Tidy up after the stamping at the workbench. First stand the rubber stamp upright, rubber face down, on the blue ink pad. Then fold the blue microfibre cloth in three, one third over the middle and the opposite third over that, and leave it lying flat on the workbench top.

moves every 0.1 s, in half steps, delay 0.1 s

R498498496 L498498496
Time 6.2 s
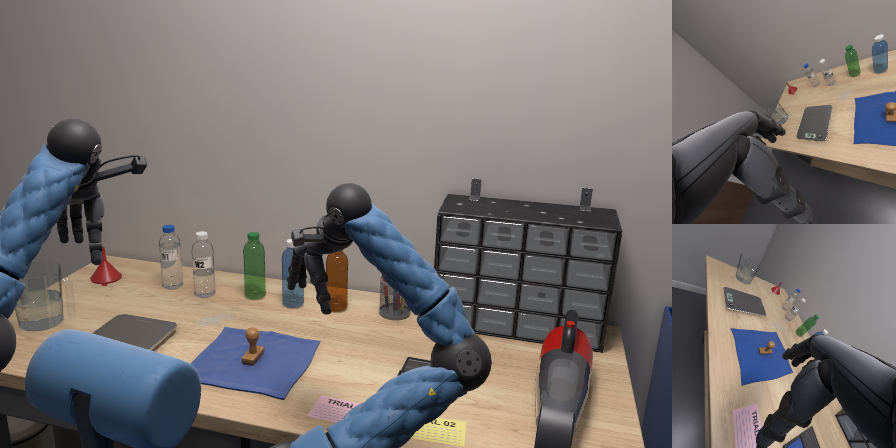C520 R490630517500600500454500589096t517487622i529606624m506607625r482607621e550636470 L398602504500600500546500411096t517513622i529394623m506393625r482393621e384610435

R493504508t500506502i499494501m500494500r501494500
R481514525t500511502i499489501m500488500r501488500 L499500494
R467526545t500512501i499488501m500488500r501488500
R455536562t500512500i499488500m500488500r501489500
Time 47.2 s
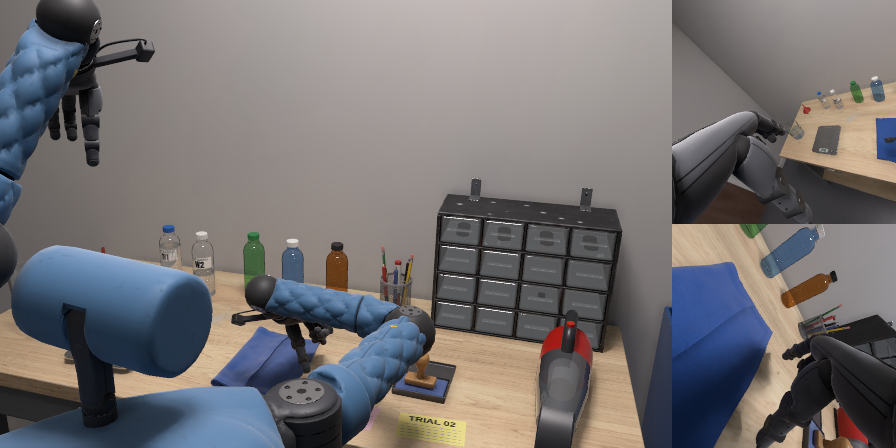C520 R492683558541591490535494593071t517487622i529605624m506544575r487541567e533640502 L409554484494599512545513412096t517513622i529394623m506393625r482393621e399571415

R496514495
R491530495
R491534495
R494526496
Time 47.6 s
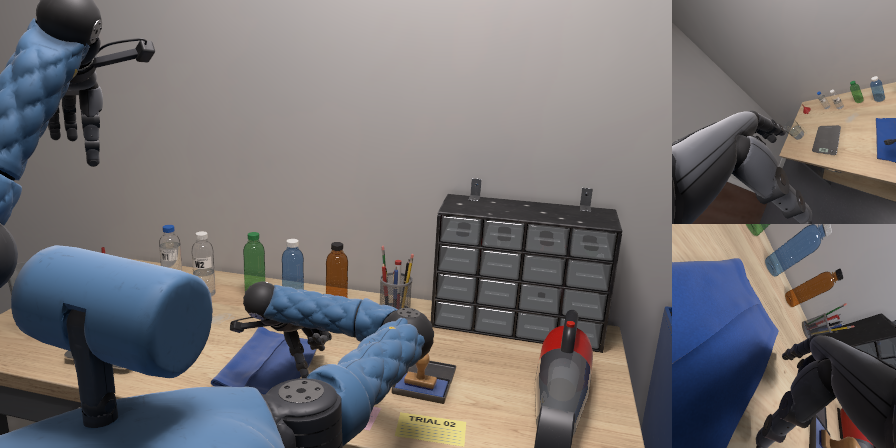C520 R491688557541591490535494593071t517487622i529605624m506544575r487541567e532642502 L409554484494599512545513412096t517513622i529394623m506393625r482393621e399571415

R496514497
hold
hold
hold
R493496499499502498500
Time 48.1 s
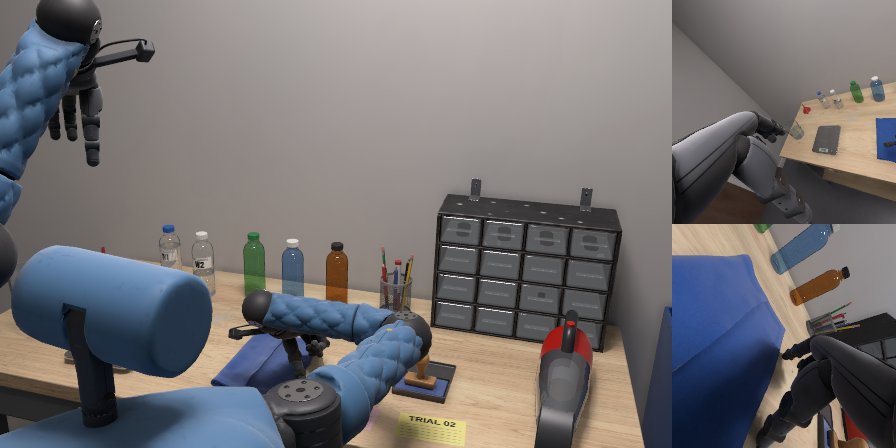C520 R490691557541591490535494593071t517487622i529605624m506544575r487541567e532643502 L409554484494599512545513412096t517513622i529394623m506393625r482393621e399571415

R485496501
R481498503
R483498502
R485496501
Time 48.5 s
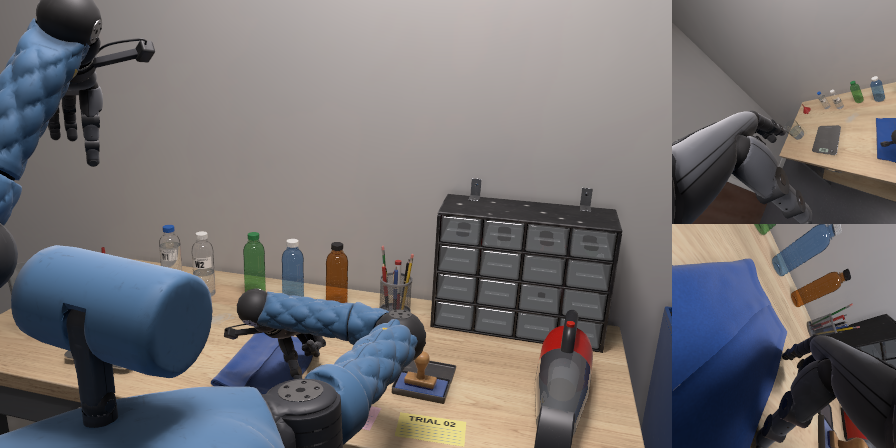C520 R487691558541590489536494593071t517487622i529605624m506544575r487541567e528644504 L409554484494599512545513412096t517513622i529394623m506393625r482393621e399571415

R483496502
R482496504
R484496503
R489496501
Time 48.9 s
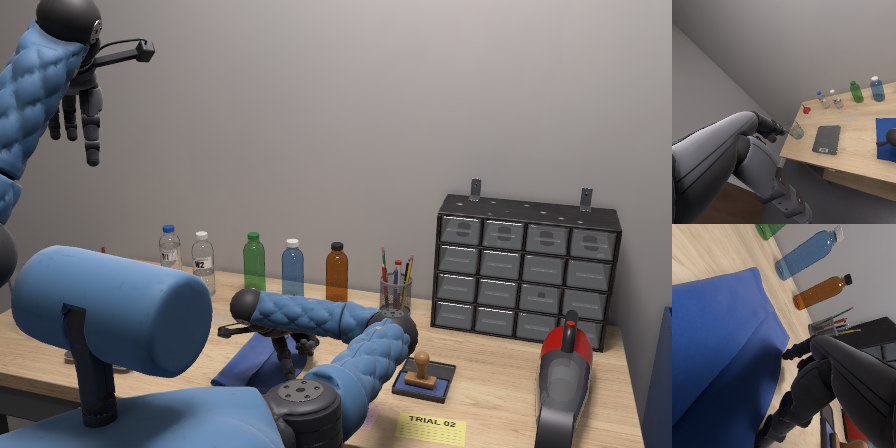C520 R484691560541590489536494593071t517487622i529605624m506544575r487541567e525644506 L409554484494599512545513412096t517513622i529394623m506393625r482393621e399571415

hold
hold
hold
R498496496504500509500
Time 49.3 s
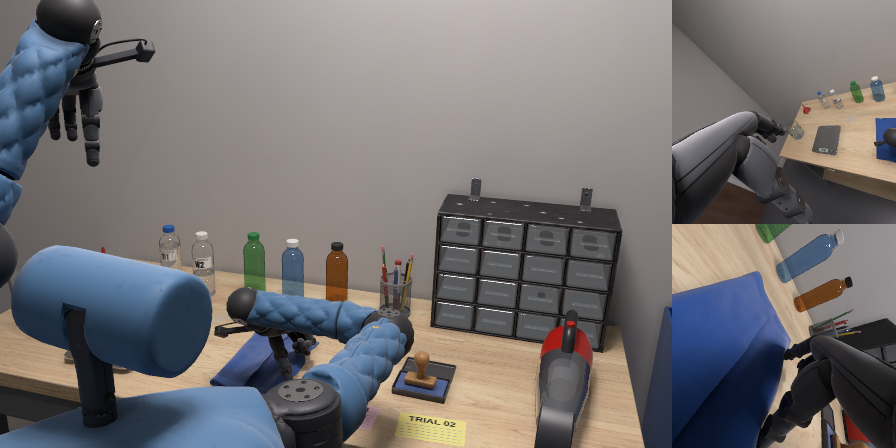C520 R483691560541590489536494593071t517487622i529605624m506544575r487541567e525644506 L409554484494599512545513412096t517513622i529394623m506393625r482393621e399571415

R498496496507500519500e522494489
R501498497508500525500
R501498497509500531500
R501496497510500535500
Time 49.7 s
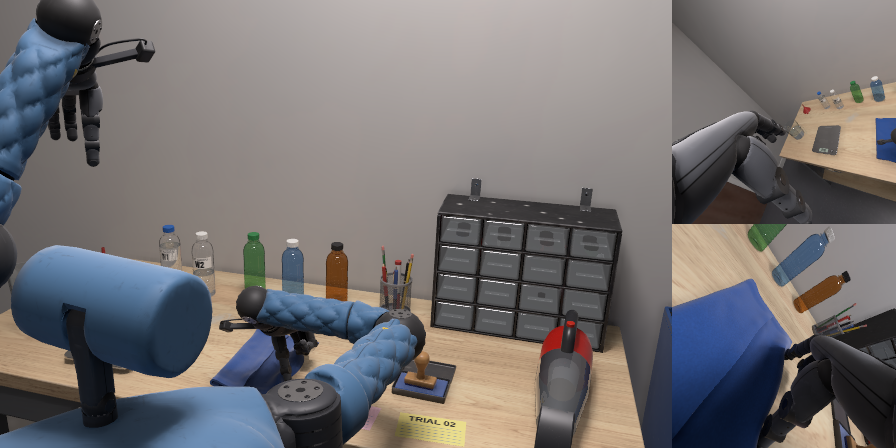C520 R482691560524597495537496593071t517487622i529605624m506544575r487541567e532643502 L409554484494599512545513412096t517513622i529394623m506393625r482393621e399571415

R500498496510500535500
R498498496510500535500
R499498498511500537500
R499498498511500537500
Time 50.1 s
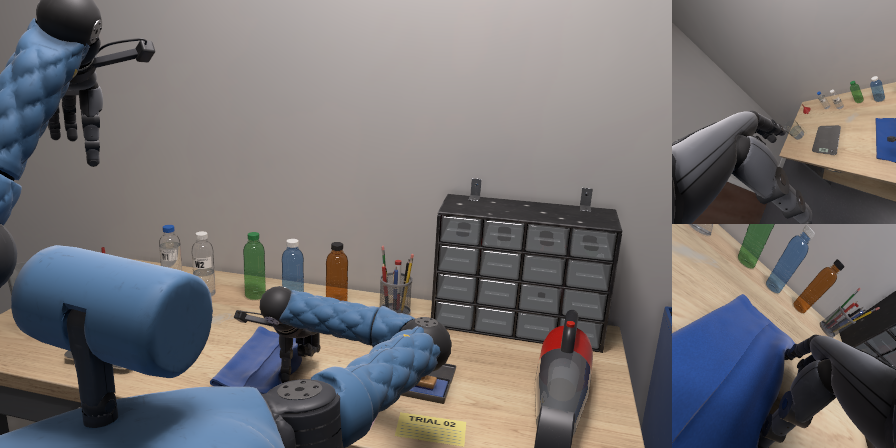C520 R481691560496600503538498593071t517487622i529605624m506544575r487541567e542644495 L409554484494599512545513412096t517513622i529394623m506393625r482393621e399571415

R501498497510500535500
R501500497510500535500
R499500498511500537500
R499500498510500535500
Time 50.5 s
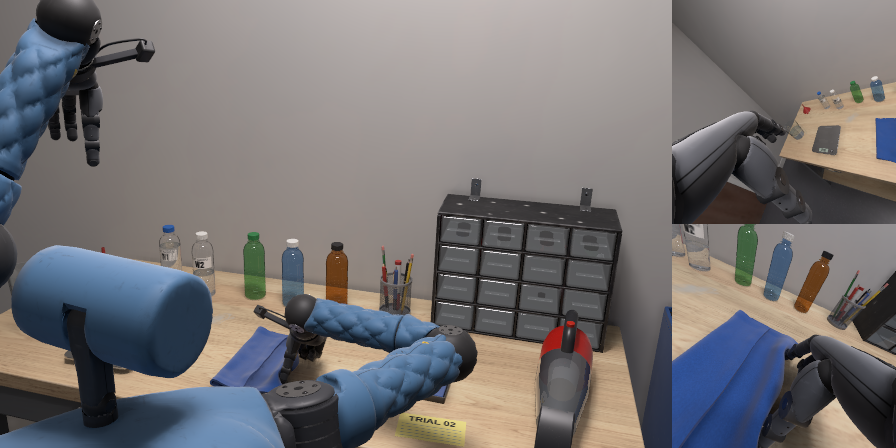C520 R480692561469594511538501592071t517487622i529605624m506544575r487541567e550643486 L409554484494599512545513412096t517513622i529394623m506393625r482393621e399571415

R498500496510500535500
R498502496510500535500
R501502497510500533500
R499500498508500525500
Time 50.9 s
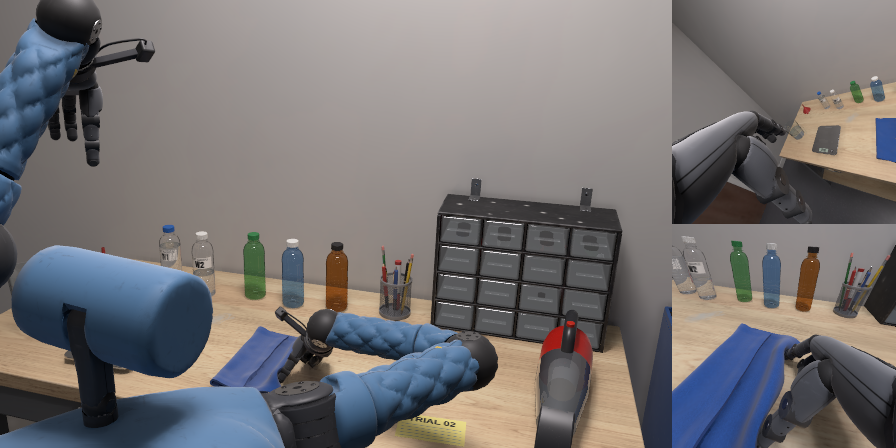C520 R479692561446582518537504593071t517487622i529605624m506544575r487541567e556641479 L409554484494599512545513412096t517513622i529394623m506393625r482393621e399571415

R499498498506500517500
hold
R501498497501500502500
hold
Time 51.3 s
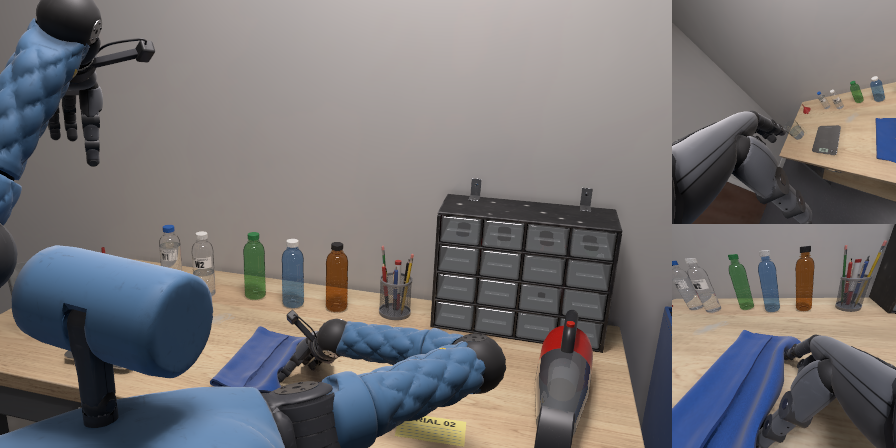C520 R479692561439577520537505593071t517487622i529605624m506544575r487541567e557641477 L409554484494599512545513412096t517513622i529394623m506393625r482393621e399571415

hold
R491496500501500502500
R485494501
R483494502501500502500
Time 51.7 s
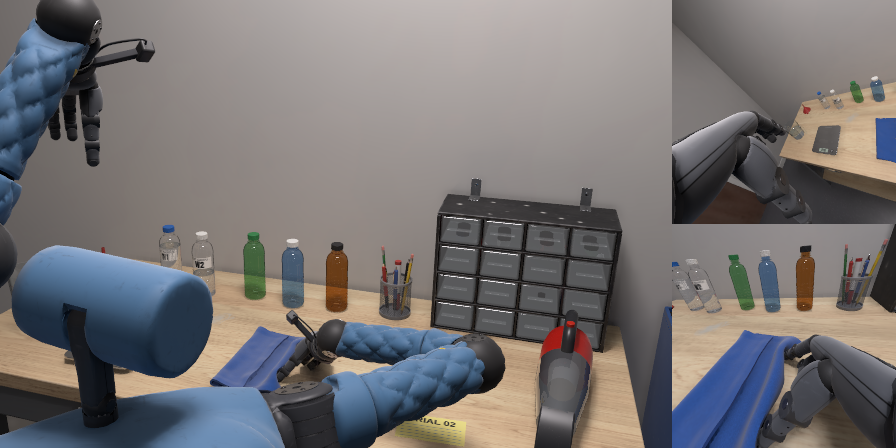C520 R478692561439576520537505593071t517487622i529605624m506544575r487541567e557641478 L409554484494599512545513412096t517513622i529394623m506393625r482393621e399571415

R483494502502500504500
R483496502
R485496501501500502500
R491496500
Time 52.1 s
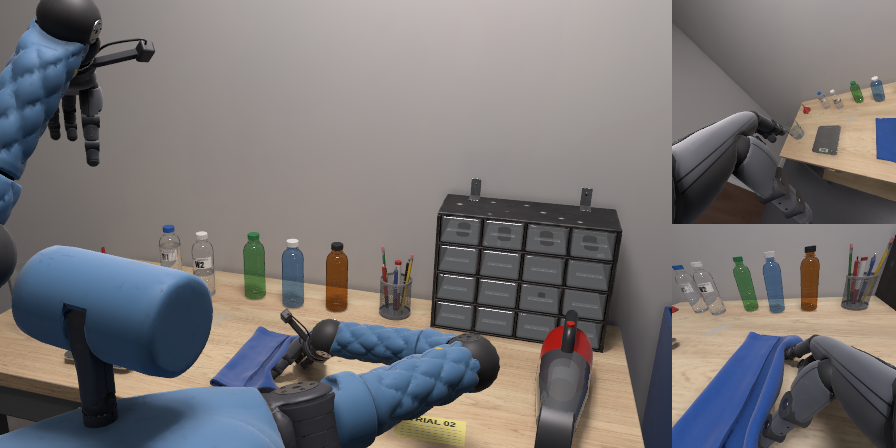C520 R474692562437575521537505593071t517487622i529605624m506544575r487541567e555642480 L409554484494599512545513412096t517513622i529394623m506393625r482393621e399571415

hold
hold
R491494500
R481492503
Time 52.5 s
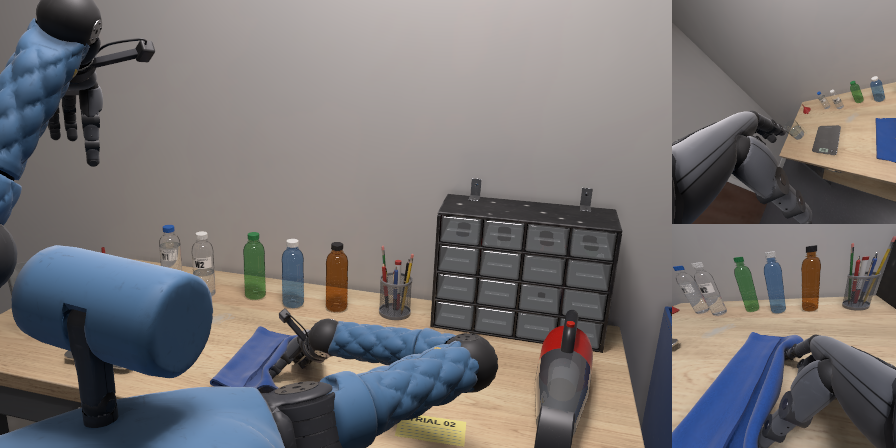C520 R473692563437575521537505593071t517487622i529605624m506544575r487541567e555643481 L409554484494599512545513412096t517513622i529394623m506393625r482393621e399571415

R477490502
R479488503
R481486503
R481486503
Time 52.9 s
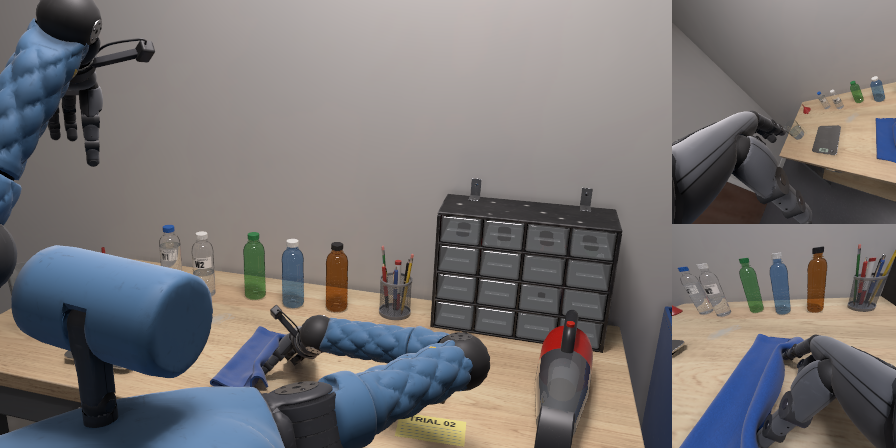C520 R469690564437575521537505593071t517487622i529605624m506544575r487541567e552644484 L409554484494599512545513412096t517513622i529394623m506393625r482393621e399571415

R481486503
R481486503499500498500
R478486504498500492500
R473484504497500486500
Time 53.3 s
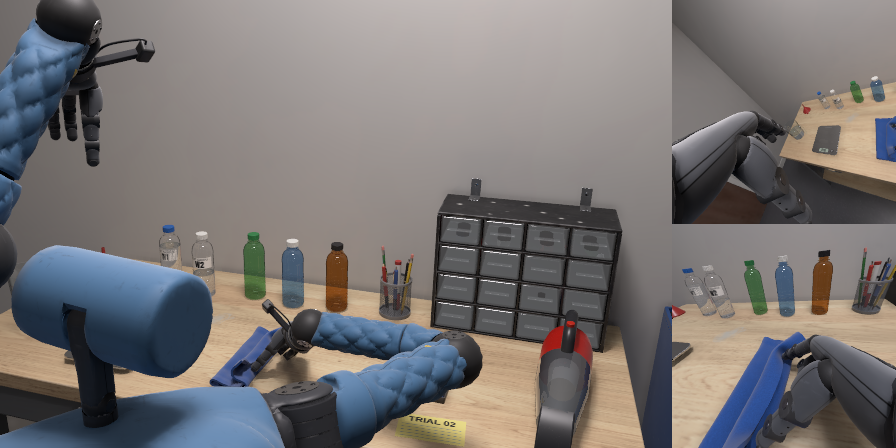C520 R464688565439577520537505593071t517487622i529605624m506544575r487541567e549645488 L409554484494599512545513412096t517513622i529394623m506393625r482393621e399571415

R471482505497500484500e468498534
R473482504496500482500
R475480503494500478500
R475478503491500473500
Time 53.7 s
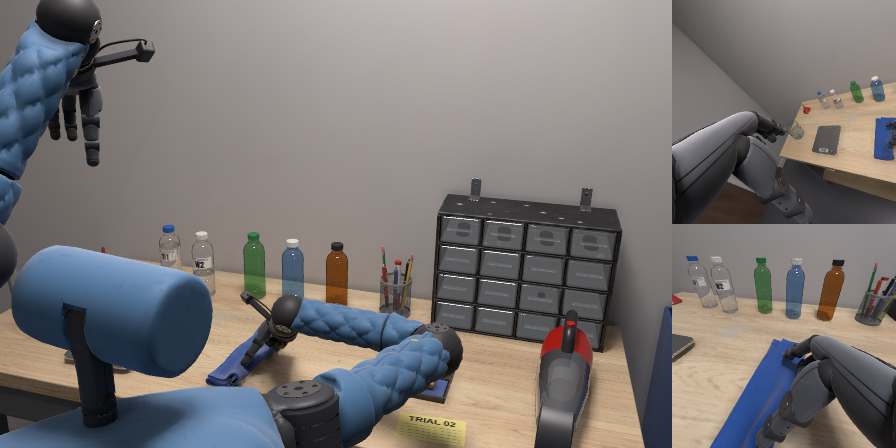C520 R459685567451585517537503593071t517487622i529605624m506544575r487541567e541644495 L409554484494599512545513412096t517513622i529394623m506393625r482393621e399571415

R476472505491500469500
R478468504490500467500
R480464501490500465500
R482460500491500464500
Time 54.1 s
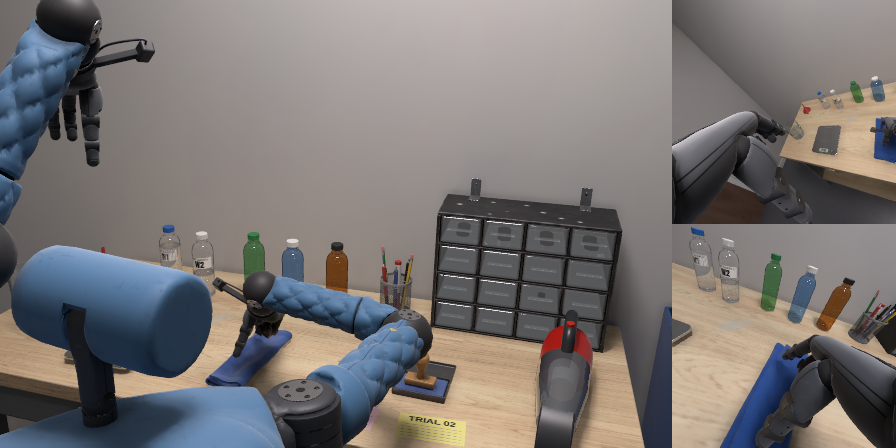C520 R455679568474596509538501593071t517487622i529605624m506544575r487541567e528641504 L409554484494599512545513412096t517513622i529394623m506393625r482393621e399571415

R485458501492500466500
R487462502491500469500
R489468501492500475500
R490476498495500480500
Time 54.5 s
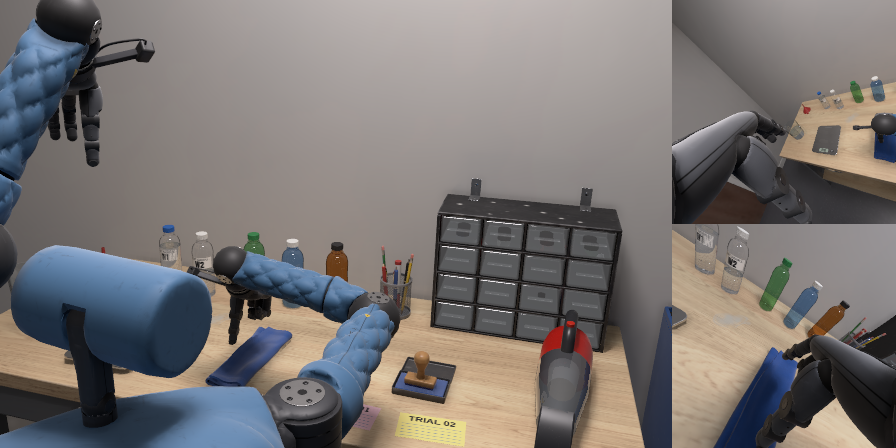C520 R453672569497600503538499593071t517487622i529605624m506544575r487541567e516636510 L409554484494599512545513412096t517513622i529394623m506393625r482393621e399571415

R496486497
hold
hold
hold
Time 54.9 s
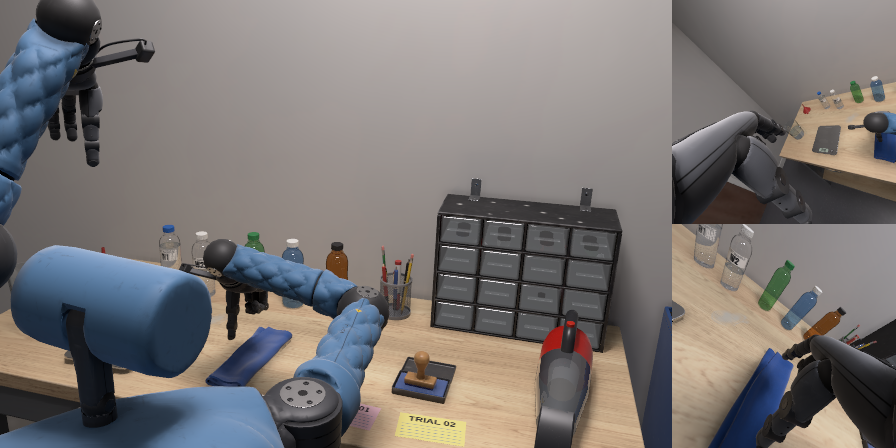C520 R453670569501600502538498593071t517487622i529605624m506544575r487541567e514635510 L409554484494599512545513412096t517513622i529394623m506393625r482393621e399571415

R494480483
R490460470e494480501
R486444458e491470500
R484434450e489468501
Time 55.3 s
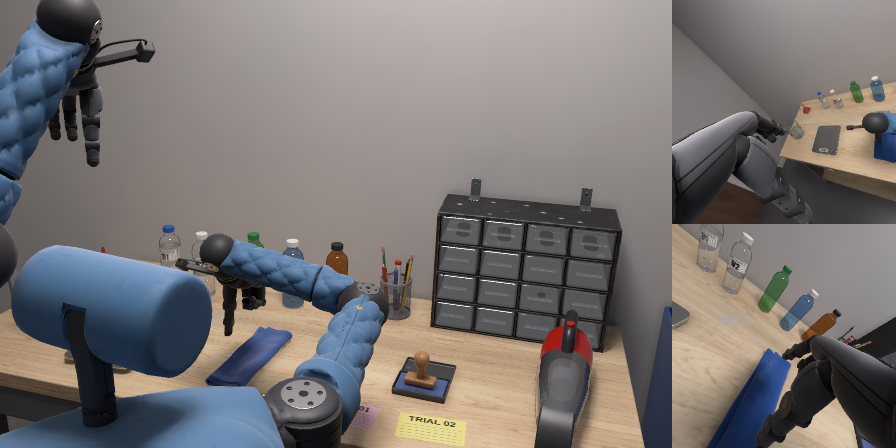C520 R451663563501600502538498593071t517487622i529605624m506544575r487541567e513631510 L409554484494599512545513412096t517513622i529394623m506393625r482393621e399571415

R483432448e488458497
R485436452e490448494
R488448461e492452493
R490462471e492462493 Le509504505
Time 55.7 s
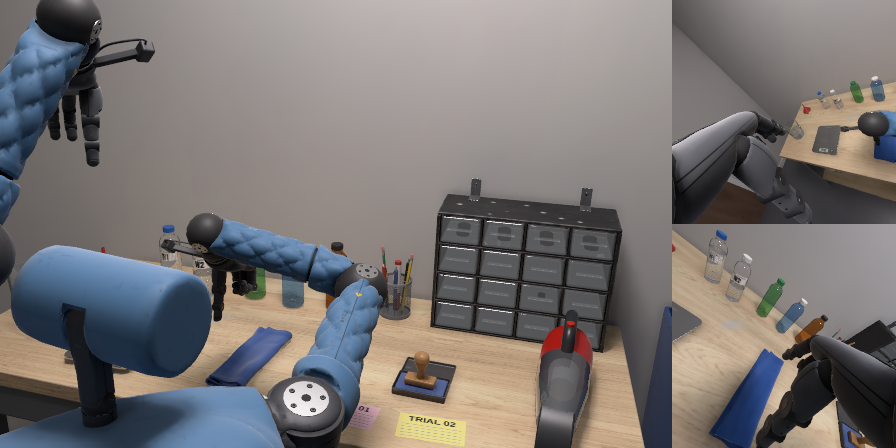C520 R448650553501600502538498593071t517487622i529605624m506544575r487541567e512621509 L409554484494599512545513412096t517513622i529394623m506393625r482393621e398571415

R495480485e494480496
R499492494
hold
hold
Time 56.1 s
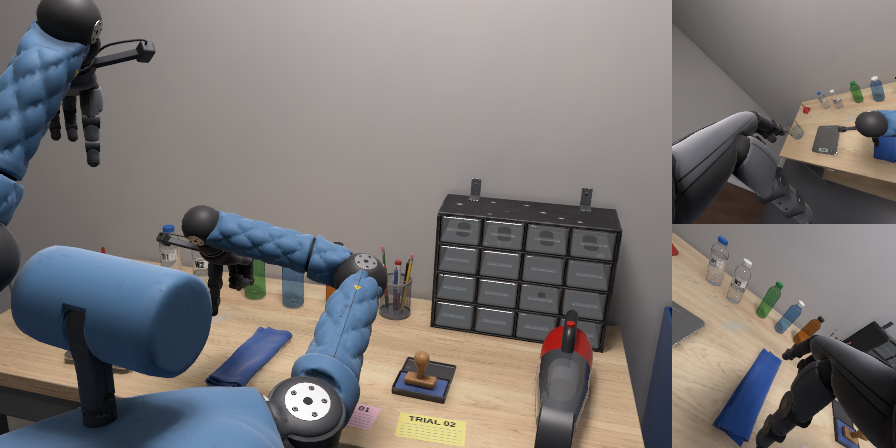C520 R448648552501600502538498593071t517487622i529605624m506544575r487541567e512618508 L409555484494599512545513412096t517513622i529394623m506393625r482393621e400572415

hold
hold
hold
hold
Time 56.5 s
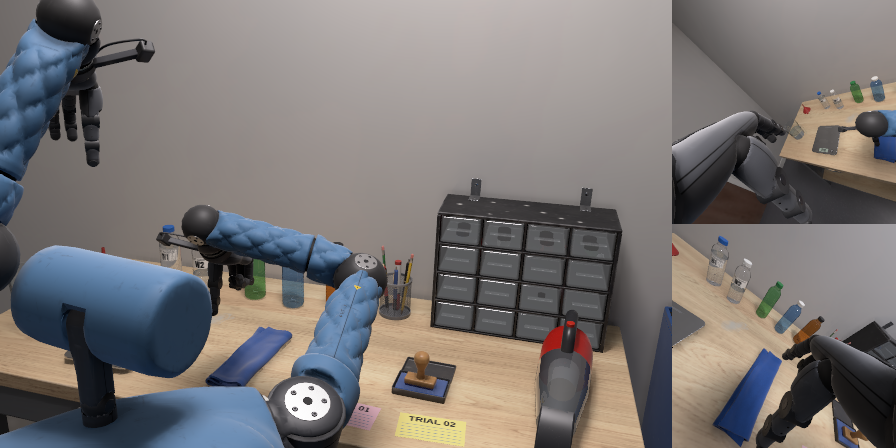C520 R448648552501600502538498593071t517487622i529605624m506544575r487541567e512618508 L409554484494599512545513412096t517513622i529394623m506393625r482393621e400572415

hold
hold
hold
hold
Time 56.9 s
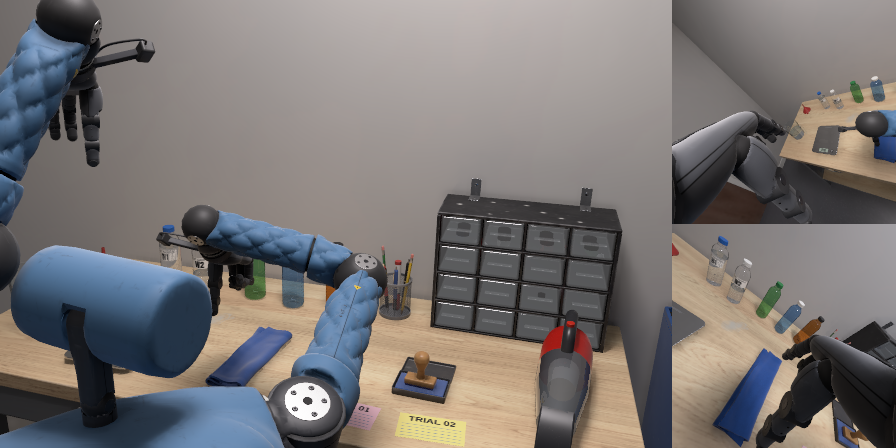C520 R448648552501600502538498593071t517487622i529605624m506544575r487541567e512618508 L409554484494599512545513412096t517513622i529394623m506393625r482393621e400572415

done
